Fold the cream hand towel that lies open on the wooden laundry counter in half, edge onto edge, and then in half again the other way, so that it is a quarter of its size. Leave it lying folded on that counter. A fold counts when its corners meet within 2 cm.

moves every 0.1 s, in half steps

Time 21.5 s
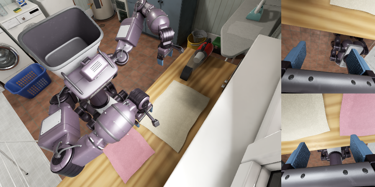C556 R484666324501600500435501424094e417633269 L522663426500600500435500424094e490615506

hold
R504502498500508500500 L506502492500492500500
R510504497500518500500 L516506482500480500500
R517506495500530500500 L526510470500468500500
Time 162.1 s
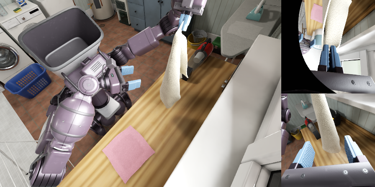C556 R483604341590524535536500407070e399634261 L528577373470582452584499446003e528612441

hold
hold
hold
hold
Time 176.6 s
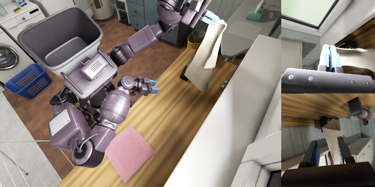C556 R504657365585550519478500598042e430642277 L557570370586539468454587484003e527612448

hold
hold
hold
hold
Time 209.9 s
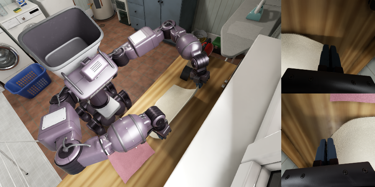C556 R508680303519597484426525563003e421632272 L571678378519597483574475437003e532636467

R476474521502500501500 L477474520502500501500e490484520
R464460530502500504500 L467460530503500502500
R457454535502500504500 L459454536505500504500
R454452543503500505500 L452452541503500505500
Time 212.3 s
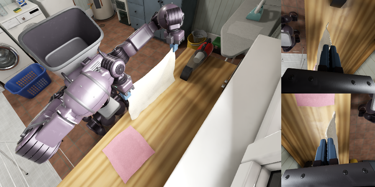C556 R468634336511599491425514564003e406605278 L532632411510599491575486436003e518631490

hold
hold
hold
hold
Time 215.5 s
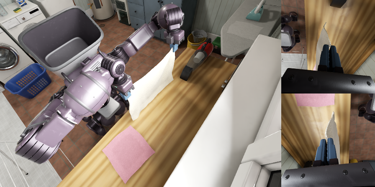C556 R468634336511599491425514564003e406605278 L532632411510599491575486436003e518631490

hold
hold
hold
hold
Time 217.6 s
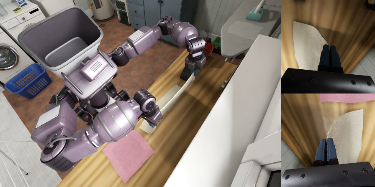C556 R499661311517597486426522564003e415621273 L562660385517597485574478437003e528633474

R539550467495500496500 L538550468497500495500
R536554470495500493500 L536552470497500495500
R533554470 L533554470497500495500e510506480
R530548475497500495500 L529548477495500496500
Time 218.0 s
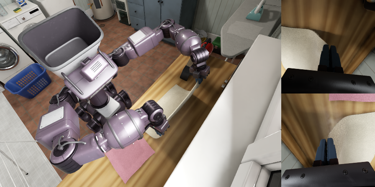C556 R506673304520596483427526563003e419628273 L570671379520597483573474437003e531635469

R524540479 L523538480495500496500
R517528485498500496500 L517530485
R513522490 L513522490500500497500
R508514493498500499500 L508512493
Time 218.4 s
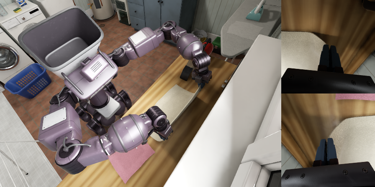C556 R510679301522596482427529563003e421632272 L574677376522596482573472438003e533637466

L501506498498500499500
L499500502
hold
hold
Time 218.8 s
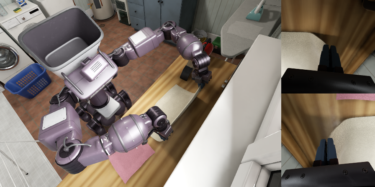C556 R510679301522596481428529562003e421632273 L574677376522596481573471438003e533637466

hold
hold
L500498500
hold
hold
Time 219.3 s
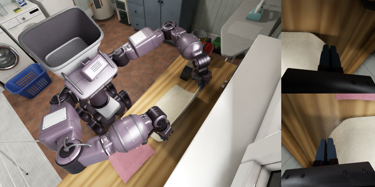C556 R510679301522596481427529562003e421632272 L574677376522596481573471438003e533637466

hold
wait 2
R500498497
R497500495 L503500500
R497500495
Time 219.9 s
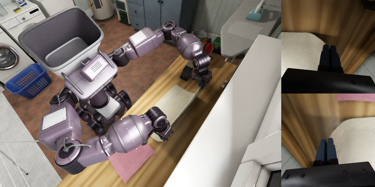C556 R510679300522596481428529562003e421632272 L574677376522596481573471438003e533637466

R498500493 L503500500
R498500493e494492501
R498500493e494492501 L503500500
R497498495
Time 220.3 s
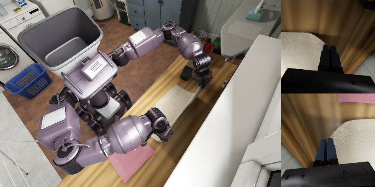C556 R509678299522596481427529562003e420631272 L574677376522596481573471438003e533636466

R498502493 L504502501
R499502492
R496498492
R495496493 L502496501
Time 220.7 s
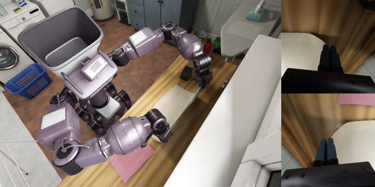C556 R509679298522596481427529562003e419631272 L575678375522596481573471438003e533636465

R500500503 L500500500
L502502501
hold
hold
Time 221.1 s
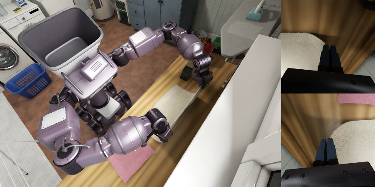C556 R509679298522596481427529562003e420631272 L575678375522596481573471438003e533637465

hold
hold
hold
hold
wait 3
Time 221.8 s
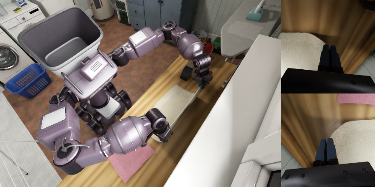C556 R509679299522596481427529562003e420631272 L575678375522596481573471438003e533636465

R498490496 L502490501
R498480496 L500480500
R498472496 L501472498
R499472494 L502472497
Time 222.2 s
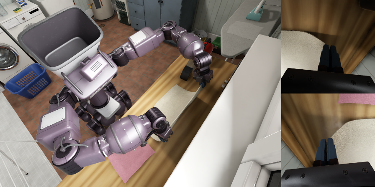C556 R509675298522596481427529562003e419630272 L575674375522596481573471438003e533636465

R499474494 L502476497
R499478494 L501480498
L502486501
L502492501
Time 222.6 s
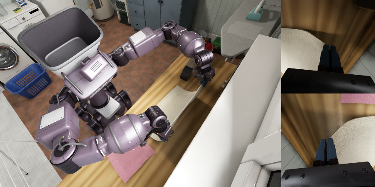C556 R509671297522596481427529562003e419628272 L575670374522596481573471438003e533635464

hold
hold
R498498499
R497498500498500499500 L498500503
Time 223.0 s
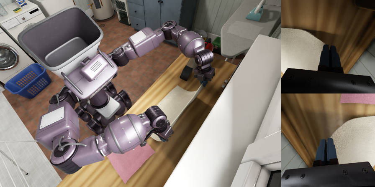C556 R509671297522596481427529562003e419628272 L575670374522596481573471438003e533635464

R484506510497500495500 L484506510497500495500
R470516522492500491500 L471514521492498491500
R456522534489498489500 L455520531490498487500
R449528539486498486500 L446528536487500484500
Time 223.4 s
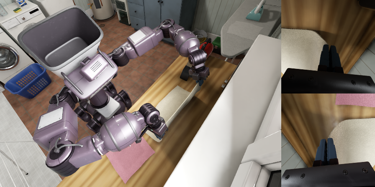C556 R504674302528593476429536560003e415628270 L569672378528593477571464440003e530635472

R448536540482500481500 L445534538482500481500
R451538540480500477500e483496492 L449538539479500476500
R453540540478500473500 L452540539479500476500
R457542535478500473500 L455542538479502476500
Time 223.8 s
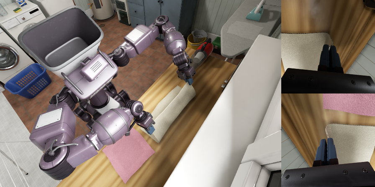C556 R494681310541585465435553554003e411628268 L559680385542584466565446446003e521637488

R464544530480500477500 L461542533480502477500
R470542525482500481500 L467540525484500482500
R481534518487500487500 L478532518487500487500
R486524512492500491500 L486522512492500491500
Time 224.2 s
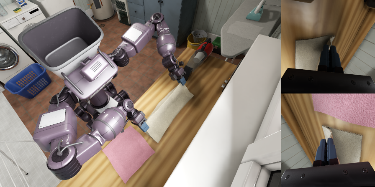C556 R486691316554570454446571545003e415632268 L551689392555570454554429455003e514637497

R493510505 L492510507
L497504500498500499500
R500502500
R500502500498500499500
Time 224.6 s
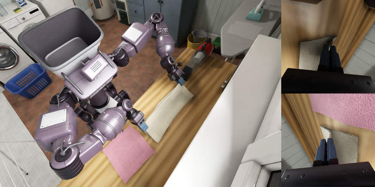C556 R485693317556568453448573544003e416633269 L550691393556568453552427456003e514636498

hold
hold
hold
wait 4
R496510502498500499500 L498510503497500498500
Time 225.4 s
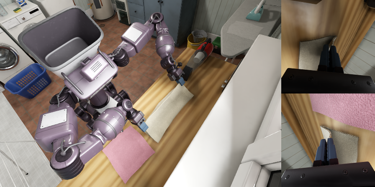C556 R485693317556568452448574543003e416634269 L550691392556568453552427456003e514636498

R493522505498500496500 L495522503
R492530507497500495500e512514504 L492530504497500495500
R493528505497500495500 L490528503497500495500
R495520503495500496500 L492520504
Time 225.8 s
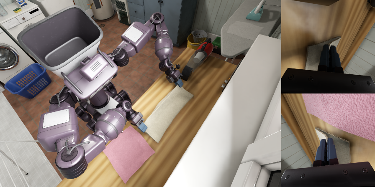C556 R483699318558565451451576542003e418637269 L549697393558565451550424458003e514636497

R496514502498500499523 L496514502498500499523
hold
hold
R500498500498500499500
